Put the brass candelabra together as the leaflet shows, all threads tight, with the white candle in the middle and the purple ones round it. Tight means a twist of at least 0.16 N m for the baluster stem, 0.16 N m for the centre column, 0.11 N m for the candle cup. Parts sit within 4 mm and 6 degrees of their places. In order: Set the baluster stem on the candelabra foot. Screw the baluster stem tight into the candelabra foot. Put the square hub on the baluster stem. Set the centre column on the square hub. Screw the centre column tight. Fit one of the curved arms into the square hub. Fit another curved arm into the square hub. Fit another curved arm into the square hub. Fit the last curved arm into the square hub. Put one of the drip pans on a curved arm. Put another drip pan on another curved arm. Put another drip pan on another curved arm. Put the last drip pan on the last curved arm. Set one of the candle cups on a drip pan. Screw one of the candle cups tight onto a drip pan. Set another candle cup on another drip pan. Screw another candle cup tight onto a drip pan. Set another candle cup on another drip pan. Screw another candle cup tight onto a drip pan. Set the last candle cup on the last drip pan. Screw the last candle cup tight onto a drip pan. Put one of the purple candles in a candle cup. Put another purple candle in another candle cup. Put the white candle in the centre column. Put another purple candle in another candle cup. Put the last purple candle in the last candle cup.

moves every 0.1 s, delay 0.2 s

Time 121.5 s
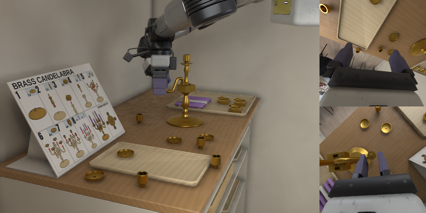C515 R502569598540573445420498440028e547504664 L498558519500600500506500600094e522492444

R500485541506508493500e510482518
R516502553512515485500e520488523
R530516557518523478500e524492524
R535522554522528475500e524495522
R537524552524530473500e524495519
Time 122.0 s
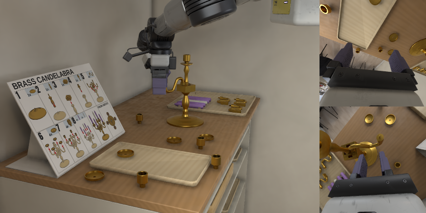C515 R503564613542574447415513449034e551498670 L498558519500600500506500600094e522492444

R539525551525530474500e523496517
R541524551526529475500e523495516
R543522550527529476500e524496516
R543519550527529477500e524495515
R543517549528529477500e523493513
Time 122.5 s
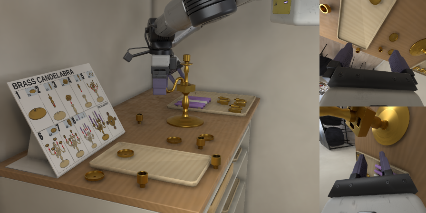C515 R523576640550574455422561512034e564495681 L498558519500600500506500600094e522492444

R544515550529529478500e522494512
R545513550529529479500e522494511
R547511550530529480500e523494511
R546509549531529481500e522494510
R546507549532529482500e521494509
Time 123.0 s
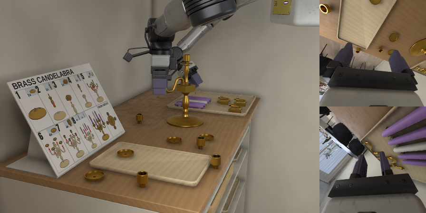C515 R546585667558573463472560575034e576492688 L498558519500600500506500600094e522492444

R547505549531528483500e521494508
R547505549526523486500e519496506
R546508547520517489500e516500504
R539516539512510494500e507508500
R529524528
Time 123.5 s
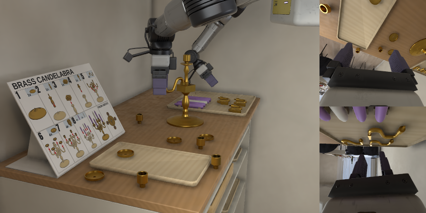C515 R570588692564571472529512595034e587490692 L498558519500600500506500600094e522492444

R515524514
R504519505
R499510500
hold
hold
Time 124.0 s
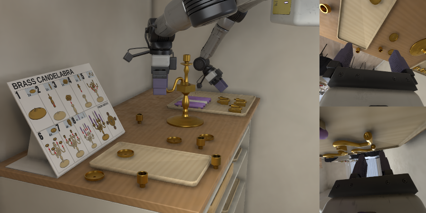C515 R583598705566570473538500592034e587497690 L498558519500600500506500600094e522492444

hold
hold
hold
R500511500
R500522500
R500524498
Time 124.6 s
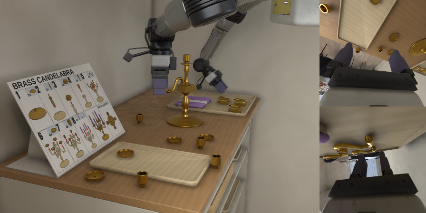C515 R583599705566571473538500593034e586497690 L498558519500600500506500600094e522492444

R500517499
R500509501501499500500
hold
hold
R500500500500500500466
